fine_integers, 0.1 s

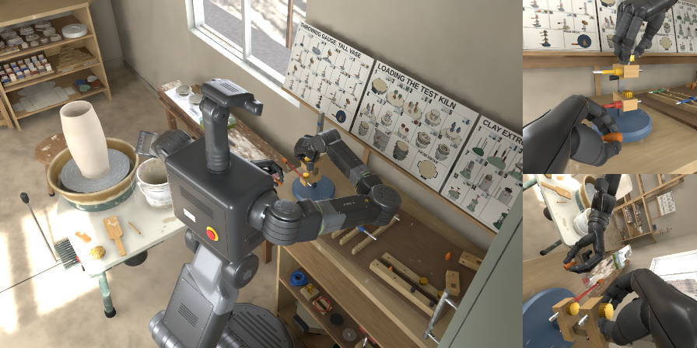R 468 51 192, 44 7 -89, -18 98 -1, 18, tips 15 30 124, 24 64 125, 6 62 125, -10 40 61, -21 40 55. L 404 141 61, 16 -73 -66, -88 19 -44, 9, tips 15 -34 125, 24 -59 126, 6 -58 126, -10 -42 59, -21 -40 54. Base. Camera -613 -738 1315, 54 51 -67, 69 -72 0
46771,5113,19176,-2431,26673,461,1810,1490,2993,12390,2388,6420,12532,628,6187,12517,-972,3987,6069,-2069,3973,5481,40436,14110,6069,14509,-21800,11097,904,1534,-3410,12487,2351,-5871,12554,612,-5757,12606,-1030,-4164,5936,-2131,-4028,5391,0,0,0

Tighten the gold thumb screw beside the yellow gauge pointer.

46743,5096,19167,2714,26602,-695,350,1650,3848,12177,2298,5882,12373,602,5622,12248,-972,4087,5769,-2069,3973,5281,40402,14101,6073,14515,-21824,11092,0,1534,-4111,12290,2324,-5616,12479,652,-5308,12449,-1054,-4197,5922,-2081,-3971,5419,-19,-20,-1
